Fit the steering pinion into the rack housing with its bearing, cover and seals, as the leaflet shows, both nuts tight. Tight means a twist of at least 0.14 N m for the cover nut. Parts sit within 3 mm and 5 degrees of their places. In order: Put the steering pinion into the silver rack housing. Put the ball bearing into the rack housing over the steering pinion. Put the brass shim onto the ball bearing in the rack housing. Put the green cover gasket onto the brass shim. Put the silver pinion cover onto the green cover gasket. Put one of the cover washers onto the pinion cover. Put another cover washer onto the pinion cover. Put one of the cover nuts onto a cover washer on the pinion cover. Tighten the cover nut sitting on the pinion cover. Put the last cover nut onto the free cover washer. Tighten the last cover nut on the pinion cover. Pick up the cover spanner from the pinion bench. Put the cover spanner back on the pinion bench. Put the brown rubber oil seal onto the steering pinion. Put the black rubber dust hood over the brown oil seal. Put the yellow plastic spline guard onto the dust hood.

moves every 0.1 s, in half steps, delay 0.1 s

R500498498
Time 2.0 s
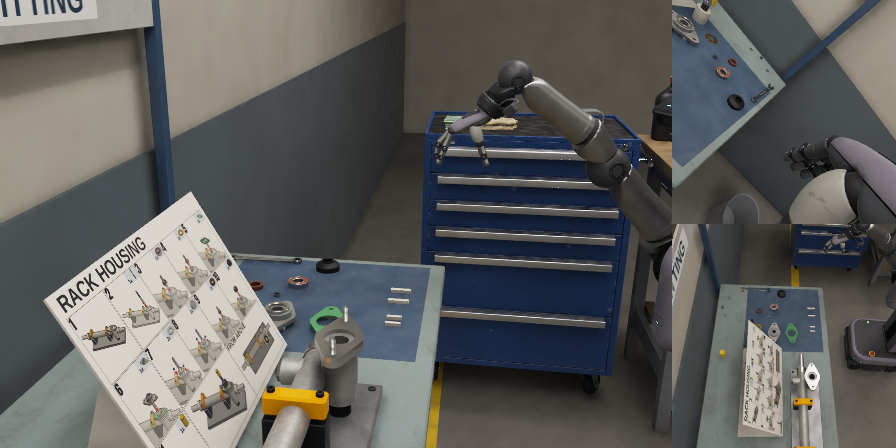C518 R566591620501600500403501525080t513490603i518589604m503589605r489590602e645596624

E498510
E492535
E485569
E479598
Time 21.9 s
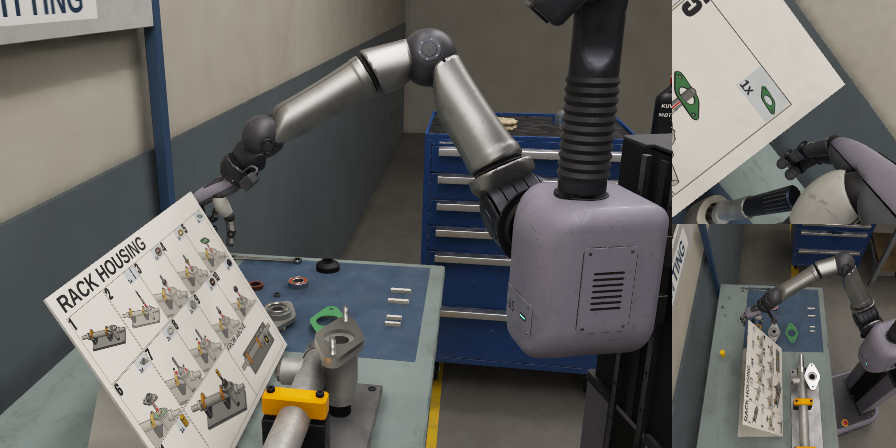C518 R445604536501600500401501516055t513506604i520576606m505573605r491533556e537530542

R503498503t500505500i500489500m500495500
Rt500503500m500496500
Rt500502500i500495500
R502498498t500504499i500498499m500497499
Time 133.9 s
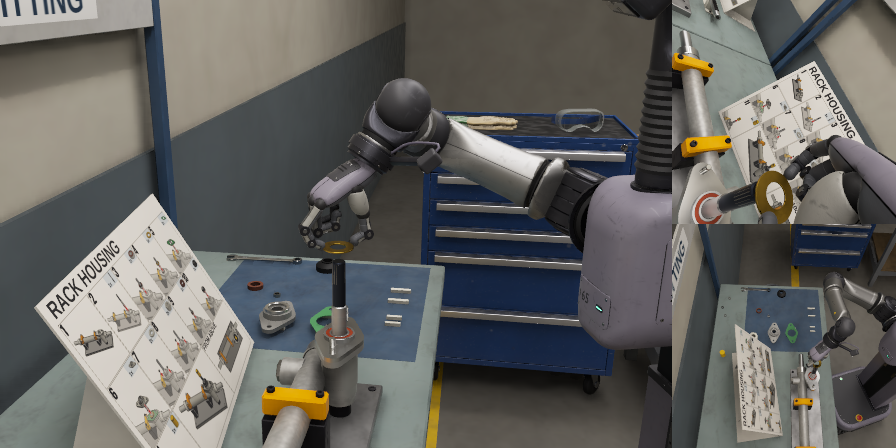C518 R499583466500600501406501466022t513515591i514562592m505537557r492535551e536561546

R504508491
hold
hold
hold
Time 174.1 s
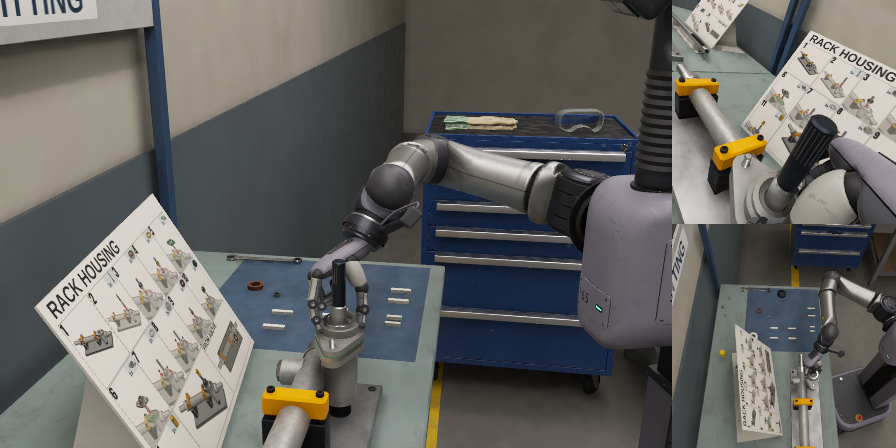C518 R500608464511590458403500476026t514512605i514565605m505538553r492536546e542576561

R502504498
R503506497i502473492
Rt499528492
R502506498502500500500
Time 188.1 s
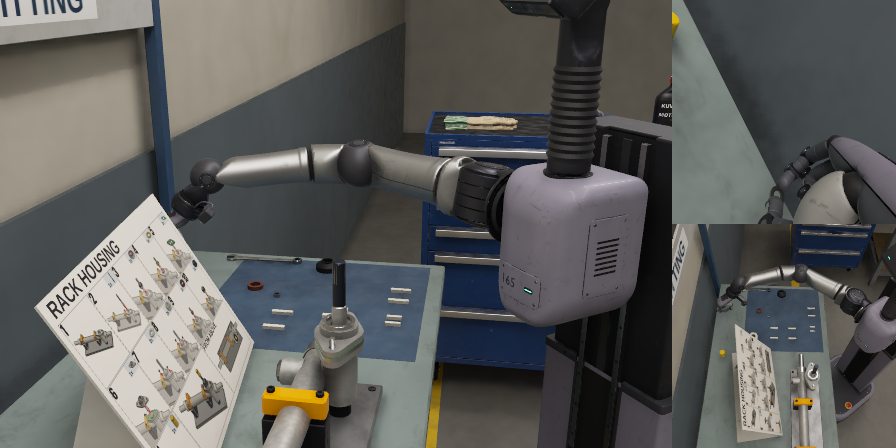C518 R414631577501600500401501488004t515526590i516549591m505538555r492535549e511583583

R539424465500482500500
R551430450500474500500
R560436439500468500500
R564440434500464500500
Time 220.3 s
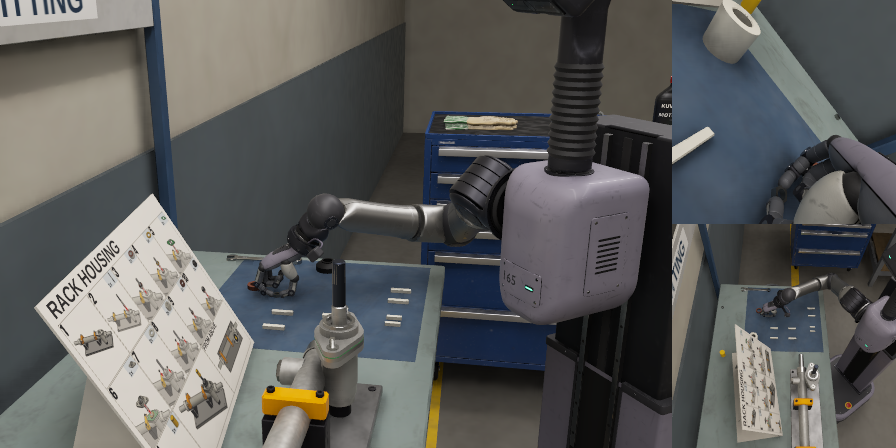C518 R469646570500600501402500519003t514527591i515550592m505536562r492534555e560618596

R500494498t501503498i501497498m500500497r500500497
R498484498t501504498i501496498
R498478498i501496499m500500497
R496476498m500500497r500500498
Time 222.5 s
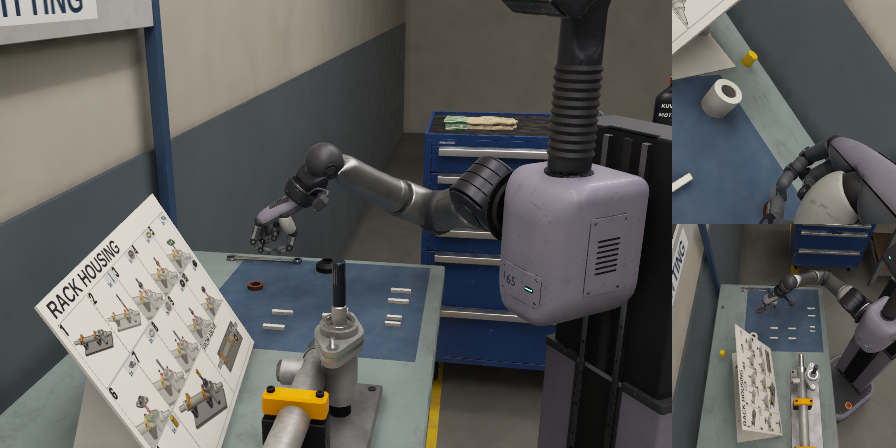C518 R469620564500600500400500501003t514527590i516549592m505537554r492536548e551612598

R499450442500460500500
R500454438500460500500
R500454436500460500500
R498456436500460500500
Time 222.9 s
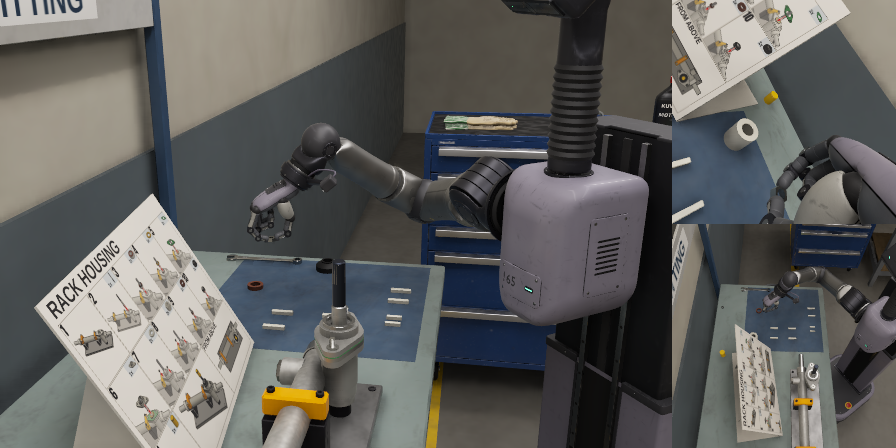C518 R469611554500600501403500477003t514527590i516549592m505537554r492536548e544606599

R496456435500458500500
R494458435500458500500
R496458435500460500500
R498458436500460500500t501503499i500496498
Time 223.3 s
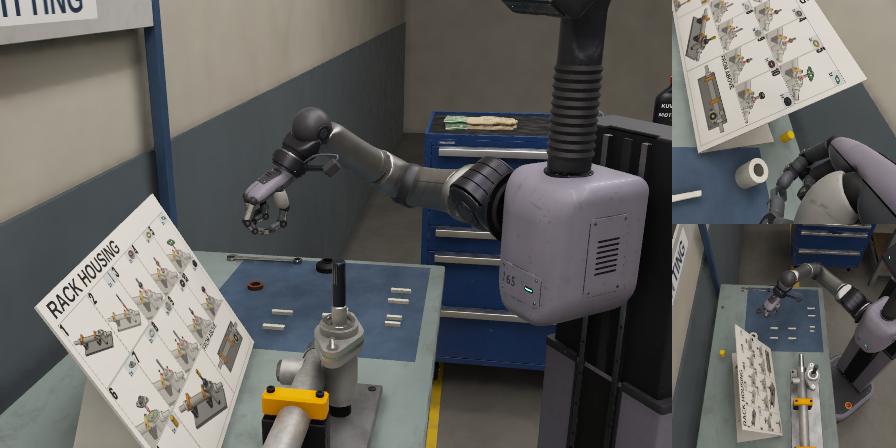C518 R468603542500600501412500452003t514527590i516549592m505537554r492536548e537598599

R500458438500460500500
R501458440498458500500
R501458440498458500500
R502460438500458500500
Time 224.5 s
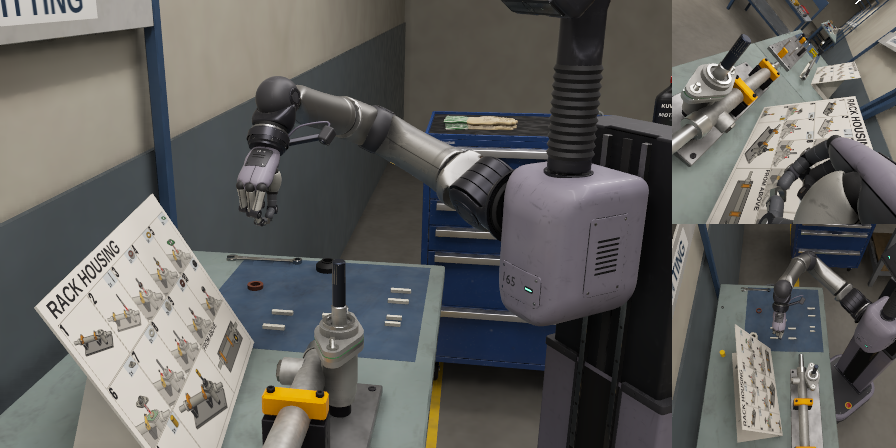C518 R473588506500600501471501404003t515527590i515548592m505537554r492536548e519567587

R519488423498458500500
R519488423500460500500
R519488421500460500500
R519486419500460500500
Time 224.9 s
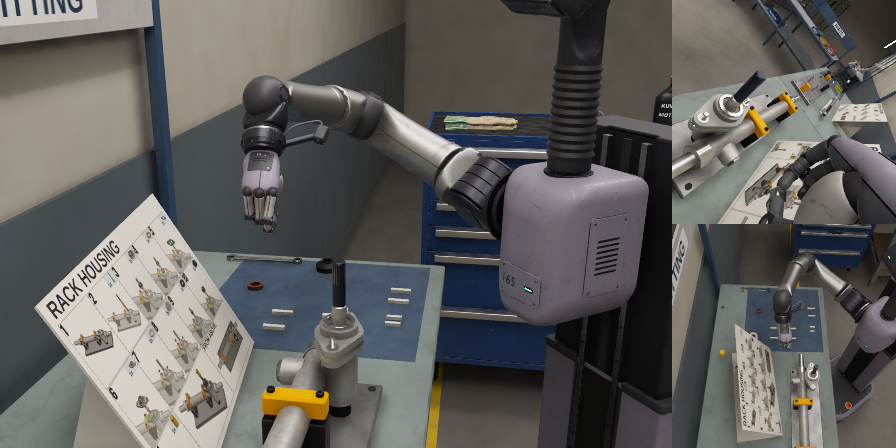C518 R476586492500600501497501400003t515527590i515548591m505537554r492536548e513559578

R519486419498460500500
R519486421498460500500
R519488423500460500500
R521490426500458500500
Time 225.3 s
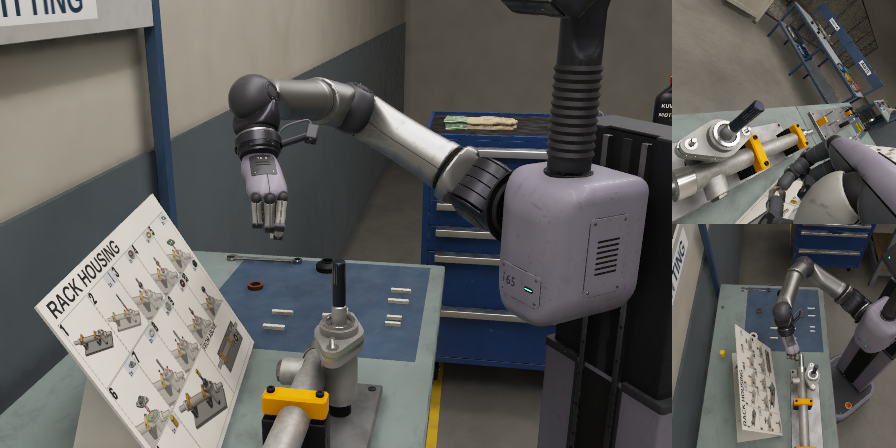C518 R480584478500600500523501403003t515527590i515548591m505537554r492536548e507553565

R523492426500458502500
R527496428498460500500
R538508435500460500500
R549520444500460500500
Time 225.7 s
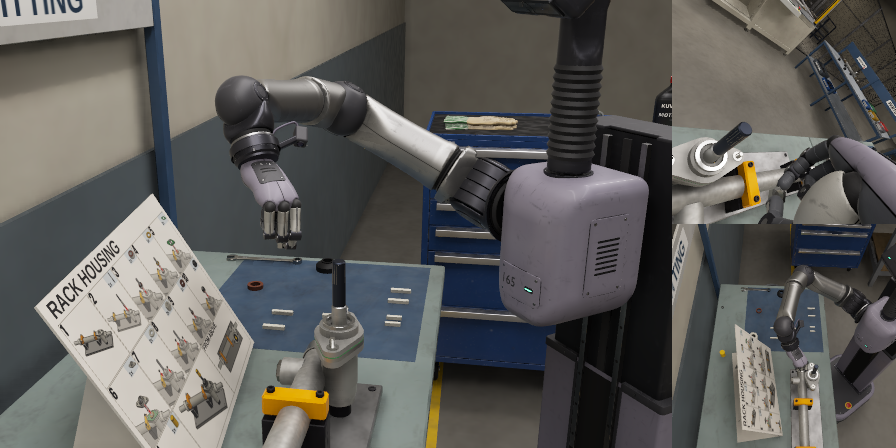C518 R484583465499600500547501412003t515527590i515548591m505537554r492536548e502551551

R555530451500460502500
R558536453498460500500
R556542461500460500500
R549546468500462500500
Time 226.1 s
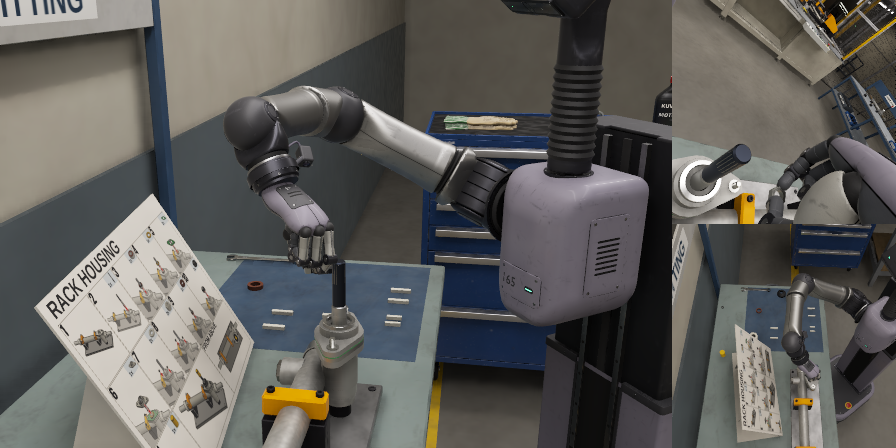C518 R493588457499600500568501427003t515527590i515548591m505537554r492536548e500552541

R534548481500464500500e485528469
R519548490500468500500
R509546495500474500500
R506540499500480500500
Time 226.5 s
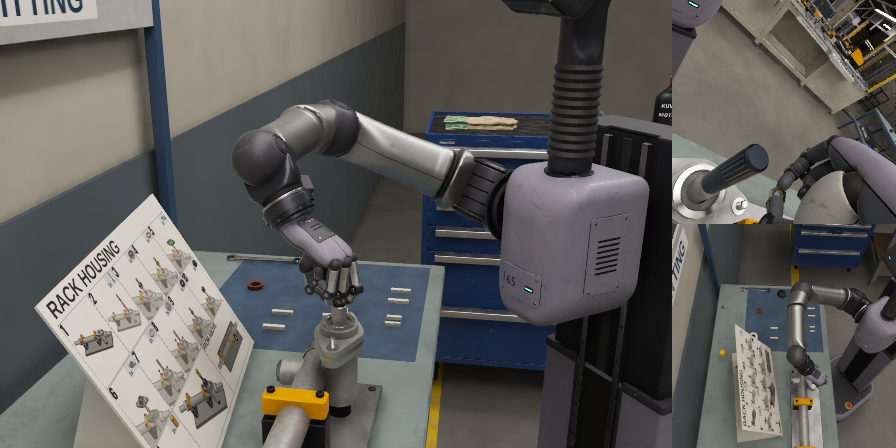C518 R499597454499600500583501444003t515527590i515548591m505537554r492536548e498556535

R504530500500484500500
R502520500500488500500
R500510500
hold
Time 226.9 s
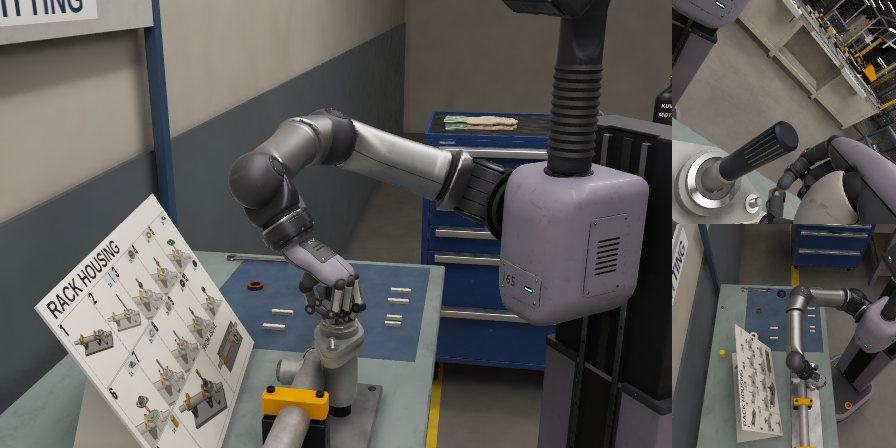C518 R499603454499600500588501452003t515527590i515548591m505537554r492536548e496560532

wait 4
R504500498
R504500500
R504500500
hold
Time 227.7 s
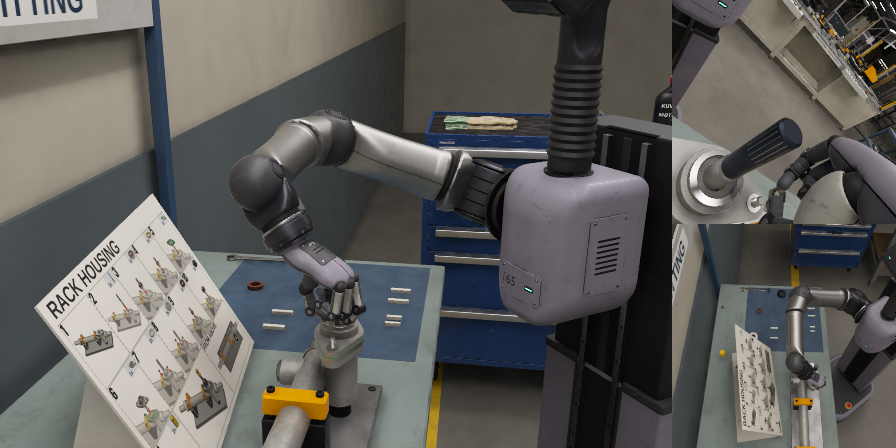C518 R499603454499600500588501452003t515527590i515548591m505537554r492536548e496560532

hold
R504498498502496504500
R504500496505490509500
R504502496509484513500
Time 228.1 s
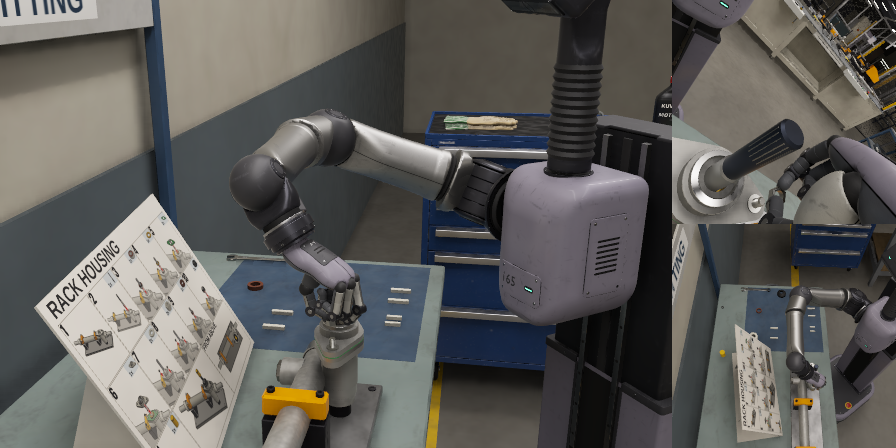C518 R499603454498600500589502454003t515527590i515548591m505537554r492536548e496560532

R504502496511478515500
R504502496512474519500
R504504496514472521500
R504506496514472521500
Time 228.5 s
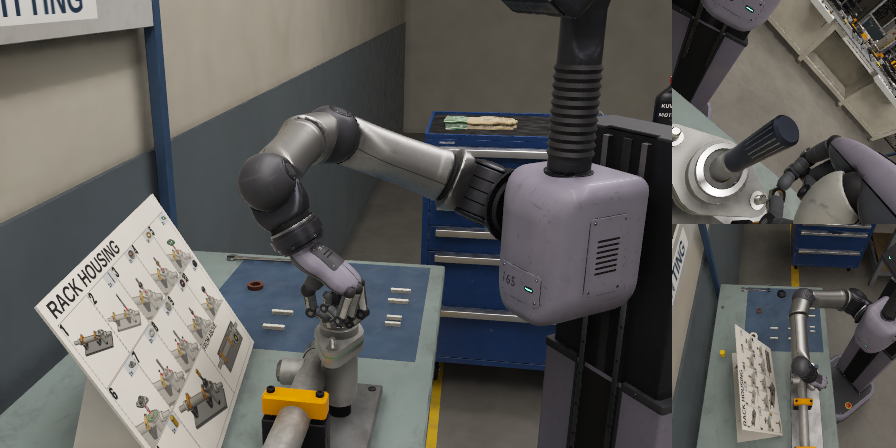C518 R499604454487599506593514467003t515527590i515548591m505537554r492536548e497557527

R502506498514470521500
R502506498512468519500
R504508498509468515500
R504508498505468509500
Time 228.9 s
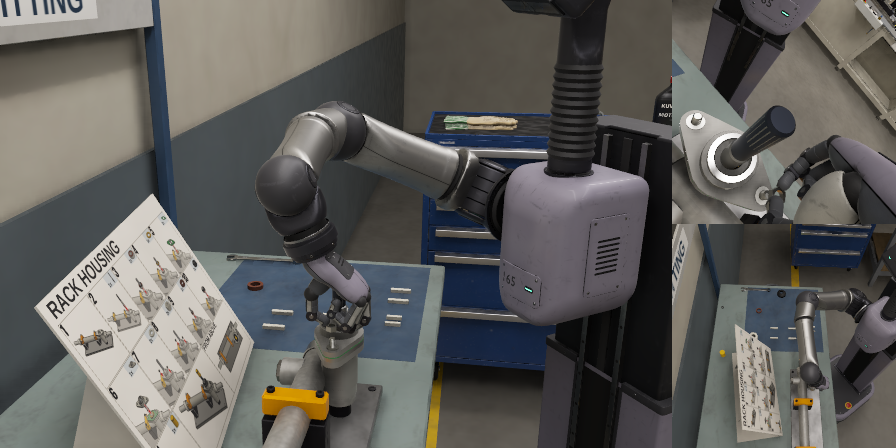C518 R498605454473596510595528487003t515527590i515548591m505537554r492536548e500555521

R504508500502472502500
R502506500500478500500
R502504500500484500500
R504502498500490500500
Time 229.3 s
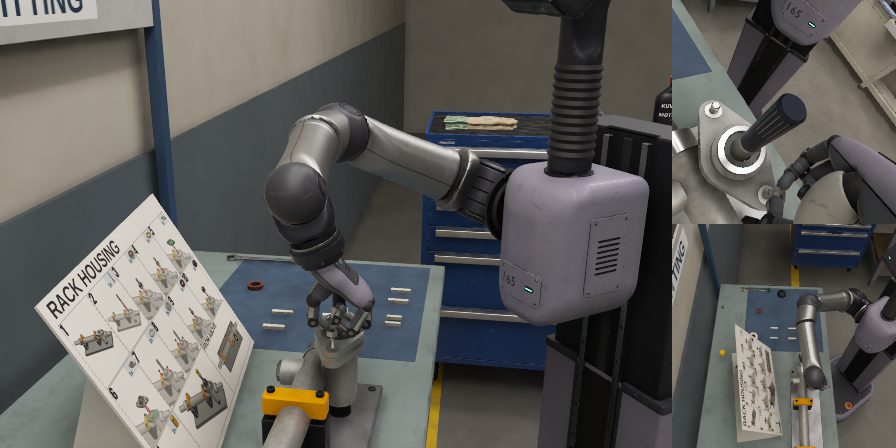C518 R498607454470595507595530503003t515527590i515548591m505537554r492536548e500555518

R504500498
hold
hold
R500498502
R500500504
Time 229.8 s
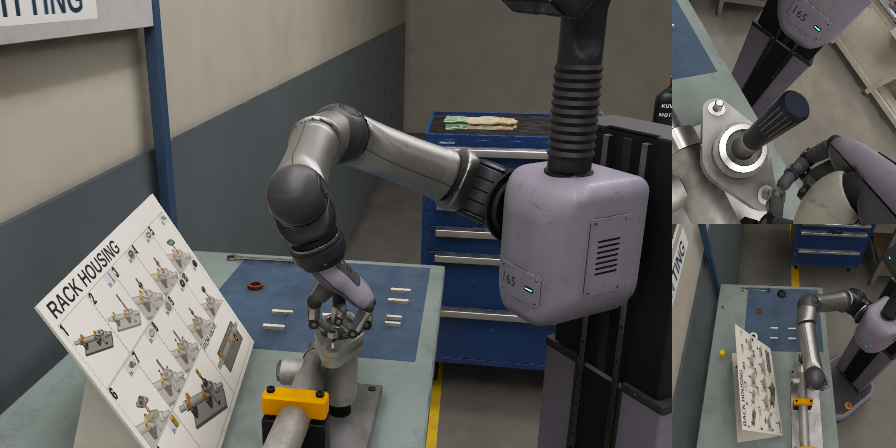C518 R499607453470595506595530506003t515527590i515548591m505537554r492536548e500555517

R500502504
R500504502
R500504502
Re496508502
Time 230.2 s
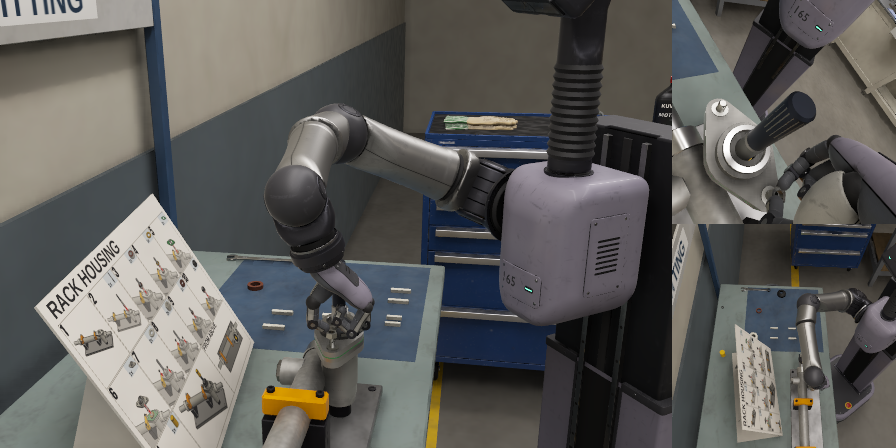C518 R498608454470595506595530506003t515527590i515548591m505537554r492536548e500555518

R502502500
R502502500
R502504500
Rt500505498i501496498
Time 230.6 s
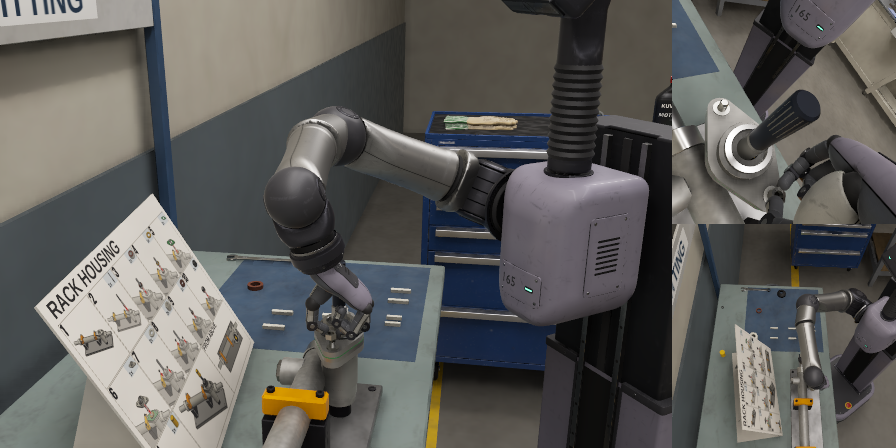C518 R498608454470595506595530506003t515527590i515548591m505537554r492536548e500556518

hold
hold
R502500500
R502498500500500502500
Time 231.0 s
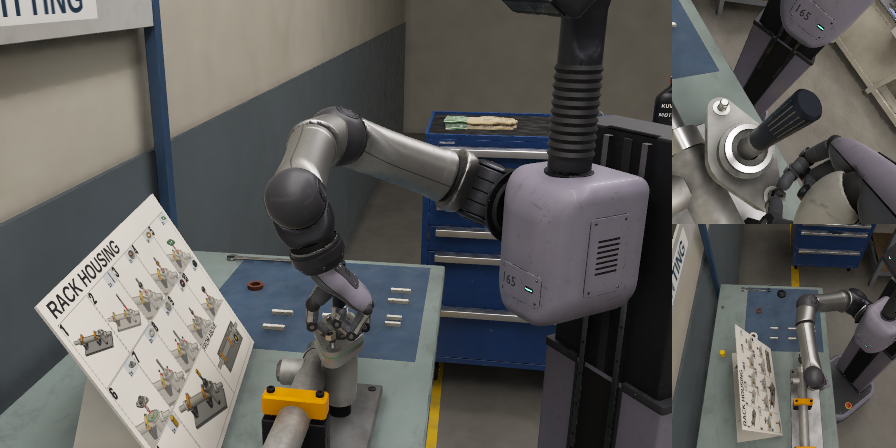C518 R498608454470595506595530506003t515526591i516547590m505537554r492536548e500557518

R502496500499500506500
R504496500499500512500
R508498499499500514500
R508498499499500516500
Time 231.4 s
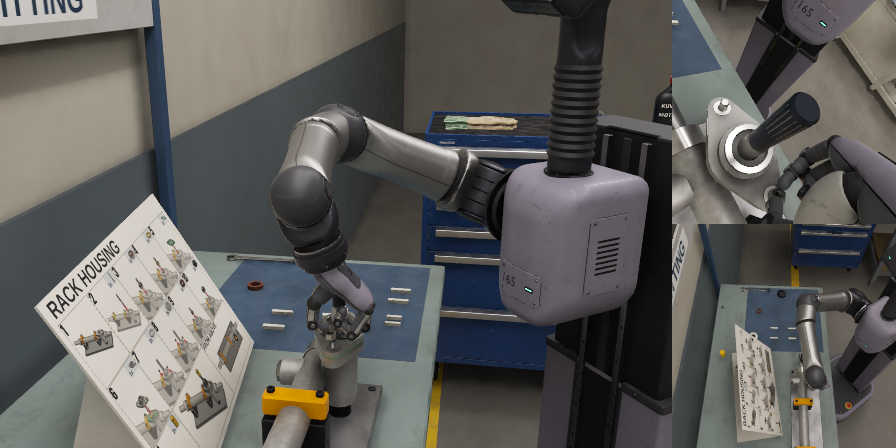C518 R498608454466594505594534506003t515526591i516548591m505537554r492536548e500556519

hold
hold
R502500498
hold
hold
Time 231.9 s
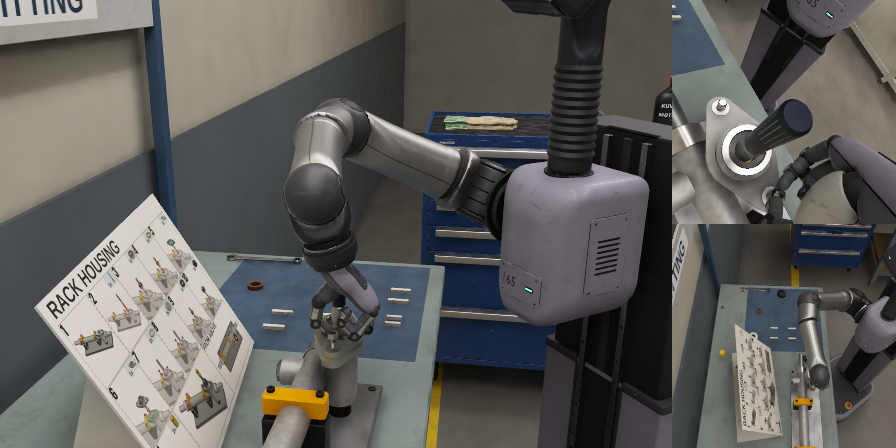C518 R499608454460592505592539506003t515526591i516548591m505537554r492536548e501554519

hold
R502500500
hold
R500502498
hold
R502502498
hold
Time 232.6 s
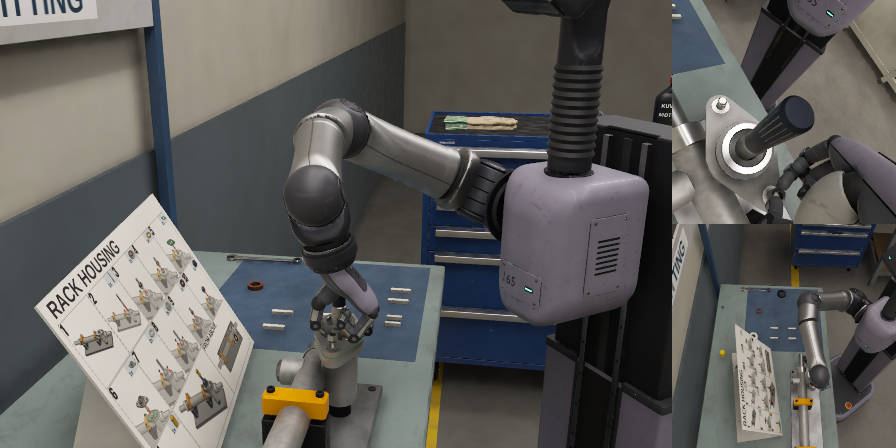C518 R498609454461592505592539506003t515527591i516548591m505537554r492536548e501554519

R502500500
Ri500497499
hold
hold
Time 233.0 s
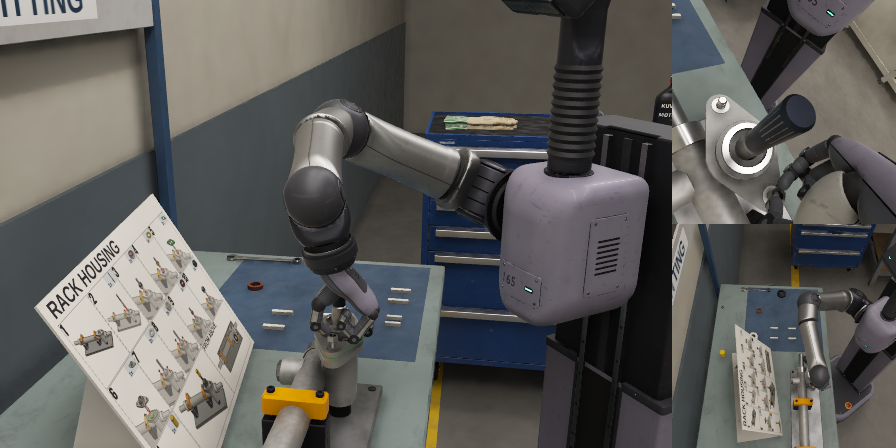C518 R498609454461592505592539506003t515527591i516548591m505537554r492536548e501554519

R502500500
hold
R502502498
R502502498
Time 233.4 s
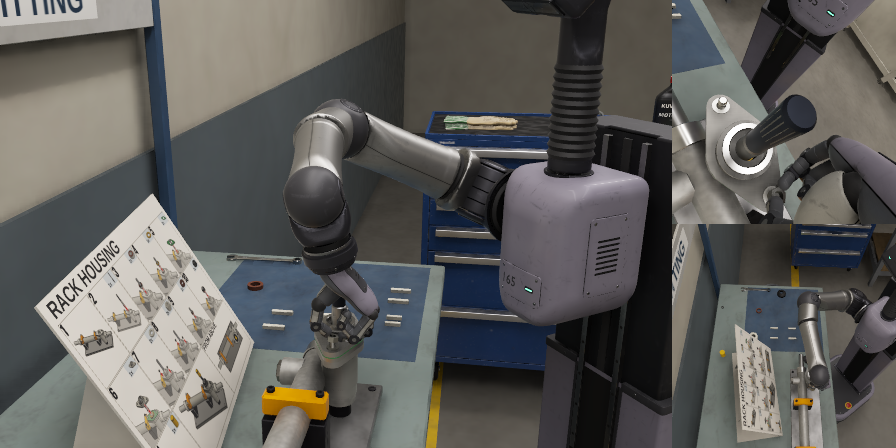C518 R498609454460592505592539506003t515527591i515548592m505537554r492536548e501554519

R502502500
R502502500
hold
hold
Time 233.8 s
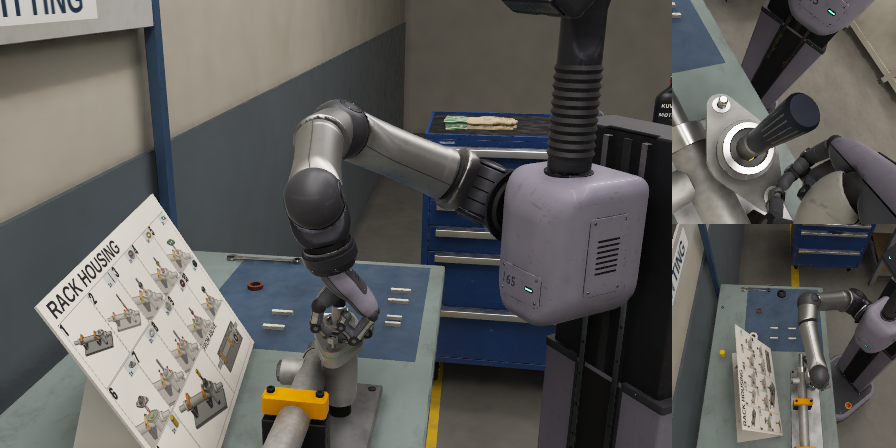C518 R498610454460592505592539506003t515527591i515548592m505537554r492536548e501554519

hold
Rt500503499i500498499
Rt501500500i500499500
Rt500498500i500502500
Rt500497500i500503500
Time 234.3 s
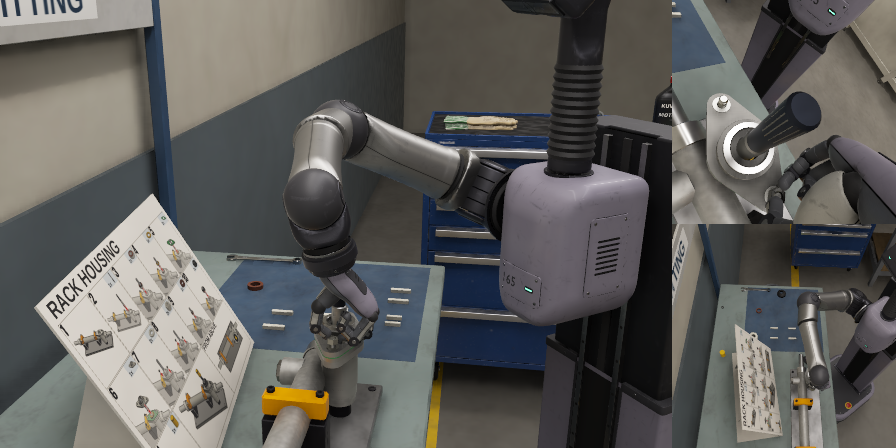C518 R498610454461592505592539506003t515527591i515548592m505537554r492536548e501554519

Rt499495500i499505500
Rt499494500i499508500m500499503r500499503
Rt500497500m500500505r500499504
Rt500499500m500500505r500499505
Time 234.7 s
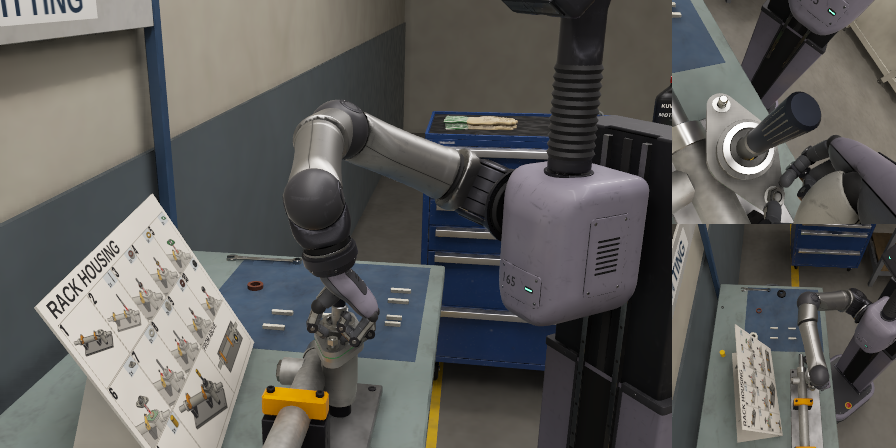C518 R498610454461592505592539506010t514522591i515553592m505537555r492535549e501554519

Rm500500505r500499504
Rr500499503
hold
Rm500500501
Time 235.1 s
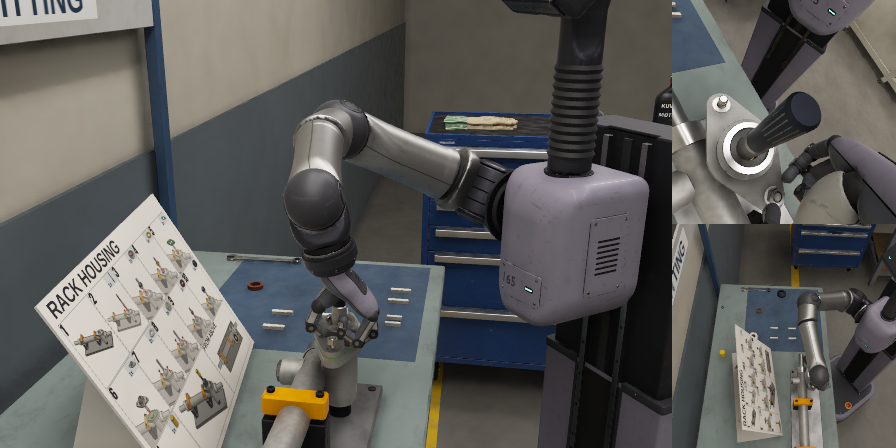C518 R498610454461592505592539506013t514521591i514557592m505537561r492534555e501554519

R502500500500498496500
R500500498499498484500
R500500498496496474500
R498500498497496470500
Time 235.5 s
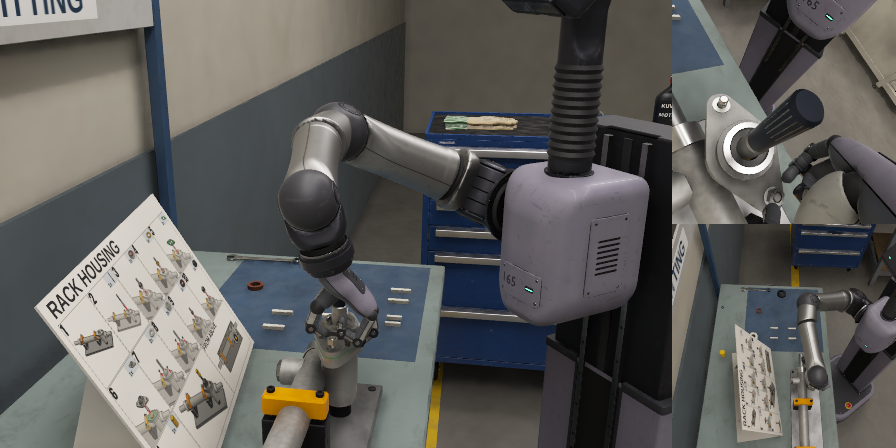C518 R499610454466594504594534506013t514521591i514557592m505537562r492534555e500555519

R498500500497496470500
R500500500497496470500
R500500500497496468500
R500500500497496468500
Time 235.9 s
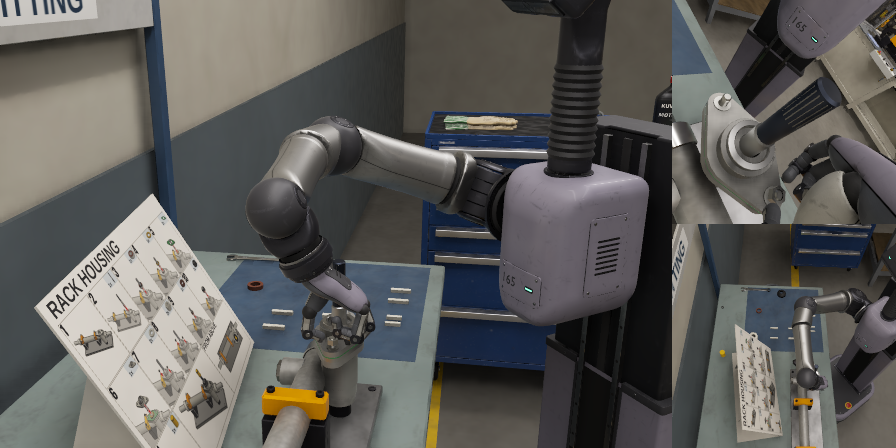C518 R499610454485599501599515509013t514521591i514557592m505537562r492534555e498560518

R500500498496496474500
hold
hold
hold
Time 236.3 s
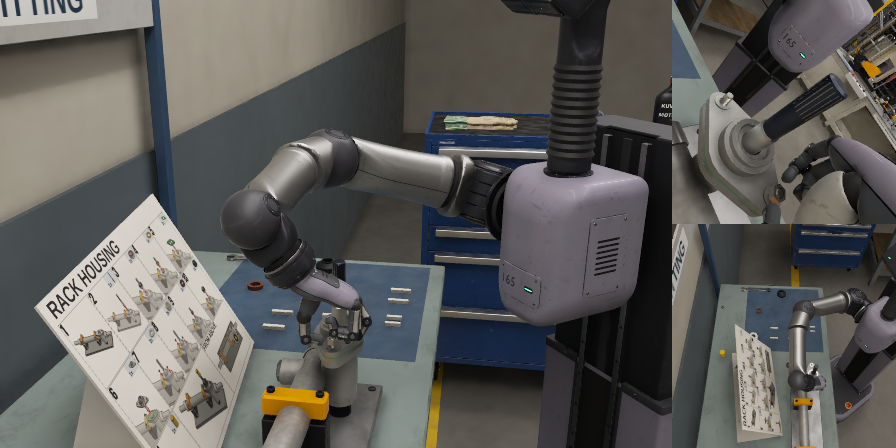C518 R499610454499600499599501510013t514521591i514557592m505537562r492534555e497565517

R502502500t500501500i500499500
R502504500500498500500t500502500
R502506500t500503499i500497499
Rt500502500i500499500
Rt500502499i500497499
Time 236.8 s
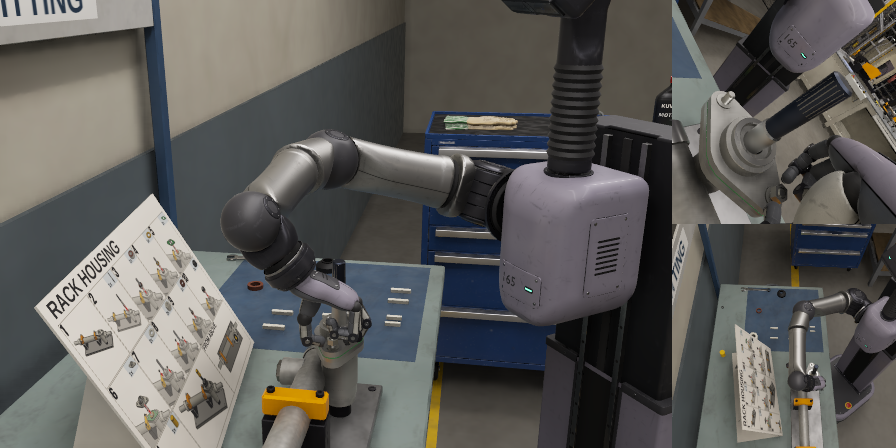C518 R499611454500600499599501511011t514522591i514556591m505537562r492534555e497565517

Rt500501500i500500501
Rt500501499i500498499
Rt500501500i500497500
Rt500504500i500495500
Ri500496501
